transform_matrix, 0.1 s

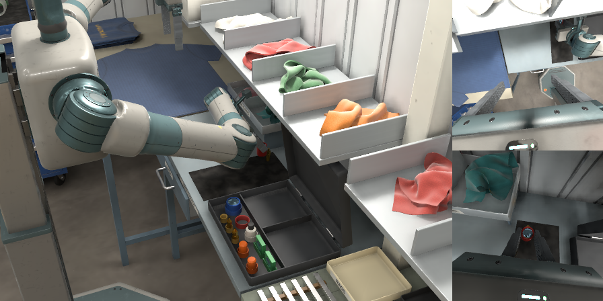R 659 176 77, 58 0 -81, 0 -100 0, 34. L 439 407 416, 0 0 -100, 0 -100 0, 128. Base. Camera 7 -1286 1191, 28 77 -58, 94 -35 -2
right matrix: 0.811 0.000 0.584 0.659 0.002 -1.000 -0.002 0.176 0.584 0.003 -0.811 0.077; gripper: 0.034
left matrix: 1.000 0.000 -0.002 0.439 0.000 -1.000 -0.001 0.407 -0.002 0.001 -1.000 0.416; gripper: 0.128
base: 0.000 0.000 0.000

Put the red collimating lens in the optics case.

right matrix: 0.809 0.003 0.588 0.670 0.002 -1.000 0.001 0.177 0.588 0.000 -0.809 0.074; gripper: 0.026
left matrix: 1.000 0.000 -0.002 0.439 0.000 -1.000 -0.002 0.407 -0.002 0.002 -1.000 0.417
